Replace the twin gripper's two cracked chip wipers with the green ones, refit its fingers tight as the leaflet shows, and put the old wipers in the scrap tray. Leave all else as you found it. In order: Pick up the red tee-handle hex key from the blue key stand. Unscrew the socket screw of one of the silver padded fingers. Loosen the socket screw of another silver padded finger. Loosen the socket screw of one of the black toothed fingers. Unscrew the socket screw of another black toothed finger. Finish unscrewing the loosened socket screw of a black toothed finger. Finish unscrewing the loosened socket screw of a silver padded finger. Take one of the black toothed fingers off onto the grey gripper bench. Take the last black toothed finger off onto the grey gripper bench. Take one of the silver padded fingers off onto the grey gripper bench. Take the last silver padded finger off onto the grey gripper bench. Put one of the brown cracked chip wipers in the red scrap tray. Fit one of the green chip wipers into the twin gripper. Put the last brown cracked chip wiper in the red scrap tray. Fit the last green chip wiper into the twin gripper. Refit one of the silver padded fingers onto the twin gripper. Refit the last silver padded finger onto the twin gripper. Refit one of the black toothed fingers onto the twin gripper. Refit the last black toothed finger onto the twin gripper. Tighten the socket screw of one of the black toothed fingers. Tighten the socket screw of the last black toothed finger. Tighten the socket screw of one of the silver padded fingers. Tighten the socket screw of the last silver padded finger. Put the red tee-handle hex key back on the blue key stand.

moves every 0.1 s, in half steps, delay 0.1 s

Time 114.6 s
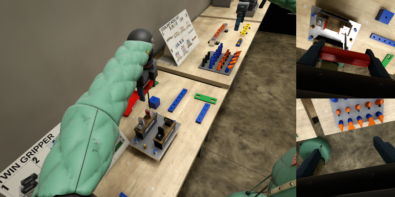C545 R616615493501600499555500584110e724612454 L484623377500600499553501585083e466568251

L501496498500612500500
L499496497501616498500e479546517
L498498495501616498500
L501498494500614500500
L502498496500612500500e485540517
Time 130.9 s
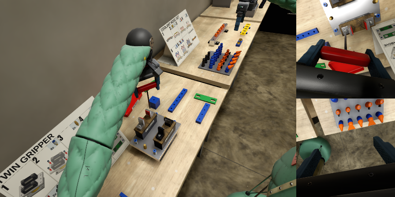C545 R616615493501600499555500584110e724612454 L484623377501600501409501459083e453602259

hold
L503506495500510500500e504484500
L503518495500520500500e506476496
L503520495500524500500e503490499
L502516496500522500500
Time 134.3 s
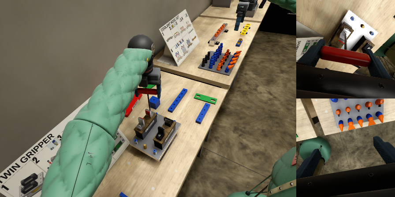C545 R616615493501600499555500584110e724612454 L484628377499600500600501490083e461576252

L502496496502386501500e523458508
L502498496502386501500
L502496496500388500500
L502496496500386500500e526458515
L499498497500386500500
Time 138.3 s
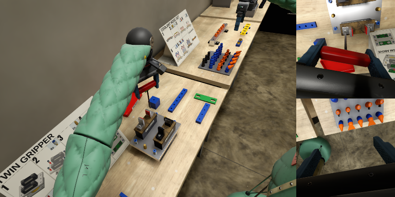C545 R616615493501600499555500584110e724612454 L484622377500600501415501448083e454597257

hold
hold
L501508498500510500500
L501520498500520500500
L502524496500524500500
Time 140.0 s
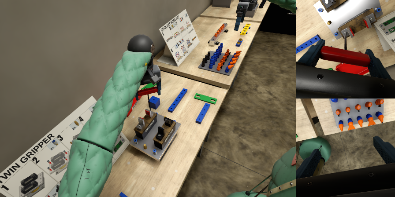C545 R616615493501600499555500584110e724612454 L485628377501600500403501475083e453603258

L503496495500412500500
L502498496500392500500
L501498498501388498500e508472502
L501496498501386498500
L502496496502388501500
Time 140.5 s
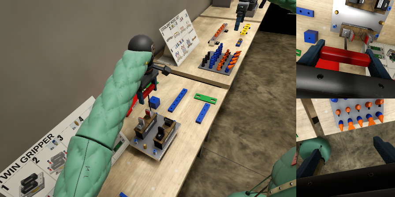C545 R616615493501600499555500584110e724612454 L485628377500600501453501412083e454597256

L502496496500390500500
L502496496501390498500e510470502
L499496497500388500500
L500496496500384500500
L501496498502388501500e512470503
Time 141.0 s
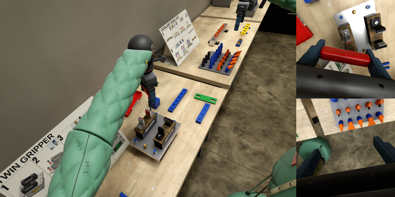C545 R616615493501600499555500584110e724612454 L484628377499600500552500414083e457588254

L499496497502390501500
L500494496500388500500
L500496496500384500500e515464505
L501496498500388500500
L501496498500386500500
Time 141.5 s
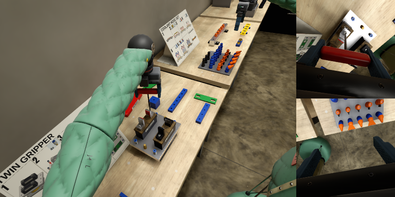C545 R616615493501600499555500584110e724612454 L484627377499600500600501500083e460579252

L501498498502388501500e518464509
L499496497502386501500
L499494497500388500500e524458509
L502496496501388498500
L502496496500388500500
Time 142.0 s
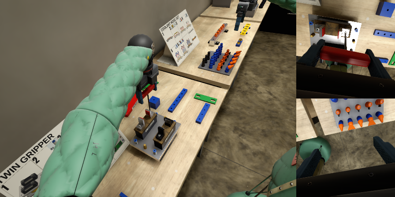C545 R616615493501600499555500584110e724612454 L484627377500600499552501586083e465568251

L500496496500386500500e527456513
L499496497500386500500
L501496498500386500500
L502498496500386500500e535454519
L502494496500396500500
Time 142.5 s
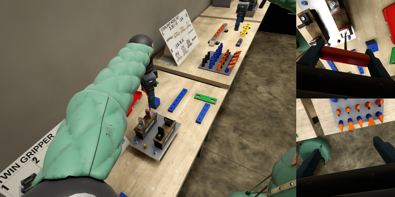C545 R616615493501600499555500584110e724612454 L484627377501600500453501588083e473556251

L502490496502440501500
L499488497500492500500
L497474496500524500500
L499462497500540500500
L499468497500568500500
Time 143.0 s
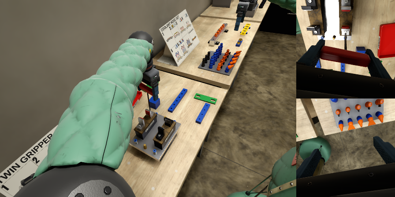C545 R616615493501600499555500584110e724611454 L484624377501600500432501574083e478550251

L502486496500596500500e468544512
L501496498500612500500e464552512
L501498498500614500500
L502498496500614500500
L504498497500614500500e471550515
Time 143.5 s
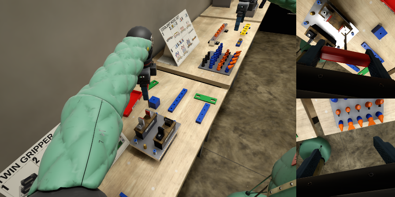C545 R616615493501600499555500584110e724612454 L484621377500600499515501599083e470560251

L502498496500616500500
L502498496500614500500e474546517
L502498496500614500500
L503498499502614501500
L501498498500612500500e481544517
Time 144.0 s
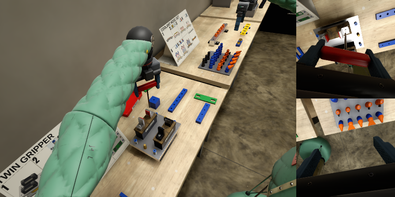C545 R616615493501600499555500584110e724612454 L484621377499600499593501537083e464572252

L502498496500614500500
L502496496500614500500
L502498496500614500500e484542519
L502496496500612500500
L502498496500614500500
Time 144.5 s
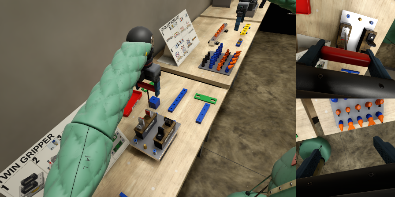C545 R616615493501600499555500584110e724612454 L484621377499600500579501438083e459582253

L502498496500614500500e488538521
L500498496500616500500
L500496496500614500500
L500498496500612500500e491534520
L501498498500616500500
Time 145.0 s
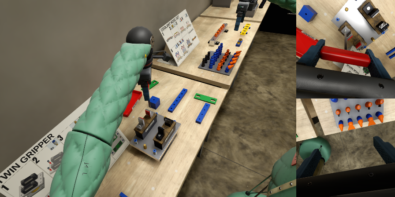C545 R616615493501600499555500584110e724612454 L484621377500600501488501401083e456592256

L501496498499614502500
L501498498499614502500e493534523
L500498496500604500500
L500498496500566500500
L500498496500526500500
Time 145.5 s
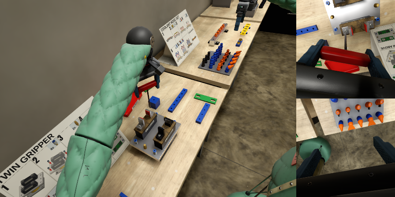C545 R616615493501600499555500584110e724612454 L484621377501600501411501455083e454600258

hold
hold
L501508498500510500500e504488502
L501518498500520500500e505478498
L500518496502524501500e503490499
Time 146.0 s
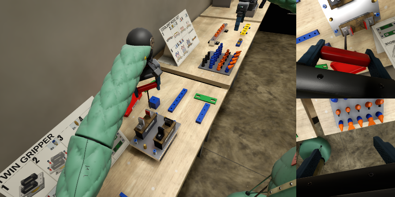C545 R616615493501600499555500584110e724612454 L484623377501600500407501464083e454600258

L499514497502522501500e499506506
L499510497500514500500
L501504498
L502502496
L504504497
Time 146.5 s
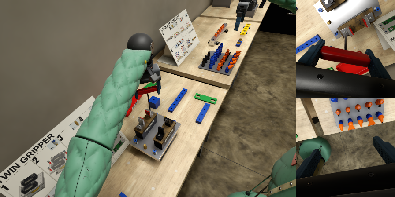C545 R616615493501600499555500584110e724612454 L484626377501600500403501477083e454599257

L502502496
hold
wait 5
L502496496
L502494496500494500500
L502494496500456500500
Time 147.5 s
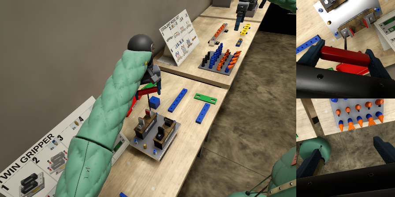C545 R616615493501600499555500584110e724612454 L484627377500600500403501476083e454599257

L501496498502414501500
L501498498502392501500e508472502
L501498498501388498500
L501494498501390498500
L499496497501388498500e509472504
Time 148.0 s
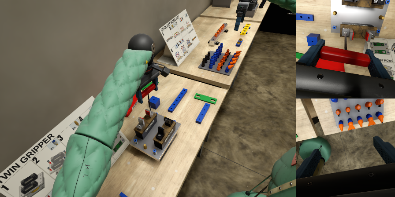C545 R616615493501600499555500584110e724612454 L485627377500600501442501419083e455594255

L499496497500390500500
L502496496500388500500
L504496497502388501500e514468504
L501496498502388501500
L499496497500390500500
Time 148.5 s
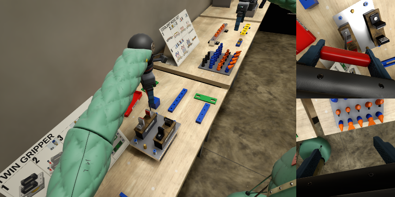C545 R616615493501600499555500584110e724612454 L484627377499600501540501408083e458585254

L499498497501388498500e514466507
L499498497500388500500
L502494496500388500500
L502496496502388501500e518464509
L502496496502386501500
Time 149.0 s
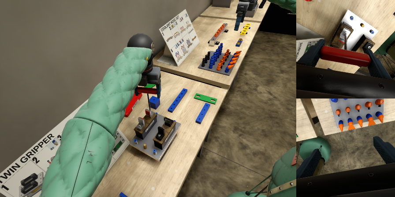C545 R616615493501600499555500584110e724612454 L484627377499600500599501485083e462576252

L502496496500390500500e521462508
L502498496501388498500
L500496496500390500500e526458510
L498496495500386500500
L500494496500386500500
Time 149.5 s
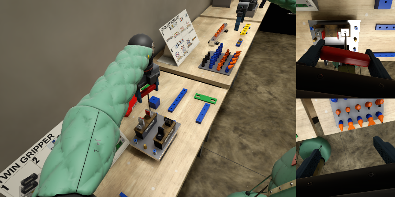C545 R616615493501600499555500584110e724612454 L484627377500600500565500576083e468564251

L502496496500388500500e530456516
L501498498500390500500
L501496498500396500500
L501496498500432500500
hold
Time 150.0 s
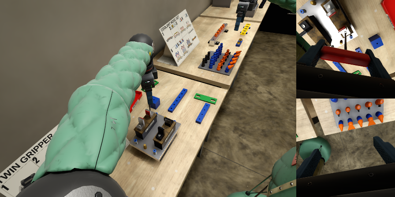C545 R616615493501600499555500584110e724612454 L484627377500600500470501595083e476552251

L500498496500496500500
hold
hold
L501488498500508500500
L502480496500516500500
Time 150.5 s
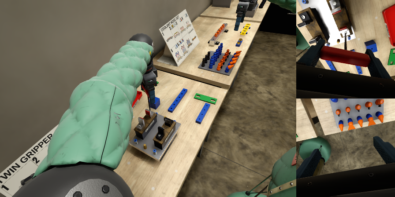C545 R616615493501600499555500584110e724612454 L484627377501600500459501591083e477550252

L514474489502526501500e499502502
L530472479502534501500e501500494
L547478467500538500500e497502488
L557490458500538500500e494506484
L562494458500538500500
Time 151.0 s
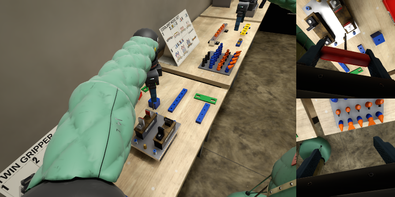C545 R616615493501600499555500584110e724612454 L490622373500600500483500598083e477550248

L562498458498538499500
L555498462498540499500
L546500468501542498500
L527500480501564498500e479528503
L509500491500580500500
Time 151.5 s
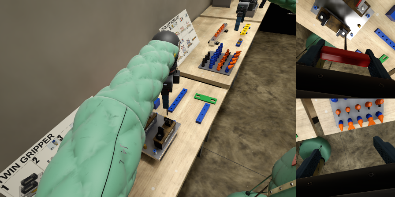C545 R616615493501600499555500584110e724612454 L504622364500600500518500598083e476552241

L499498497500556500500
hold
L502496496500504500500
hold
hold
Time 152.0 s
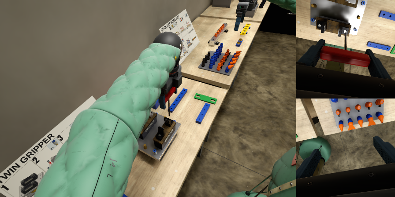C545 R616615493501600499555500584110e724612454 L505622363500600500554500584083e472557241

L497508496500498500500
L495520496
L497522496
L501516498
L503508499
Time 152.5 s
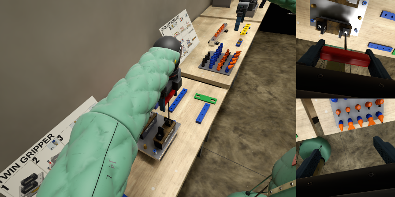C545 R616615493501600499555500584110e724612454 L504625363500600499554501584083e471559241

L504504497
L502504496
L500506496
hold
hold
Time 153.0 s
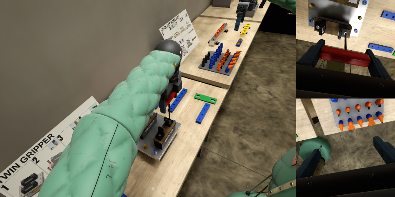C545 R616615493501600499555500584110e724612454 L504628363500600499554500584083e470559242

hold
L502496496500460500500e515480511
L502496496500418500500
L502496496500400500500
L502498496500400500500e536452513
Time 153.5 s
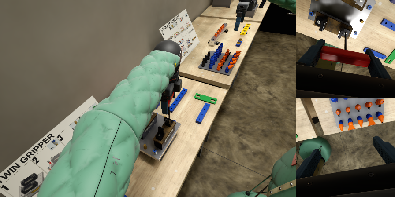C545 R616615493501600499555500584110e724612454 L504628363500600499529501596083e473555241

L500498496500400500500
L501496498500400500500
L501498498500400500500
L502496496500408500500e544452519
L500494496500446500500
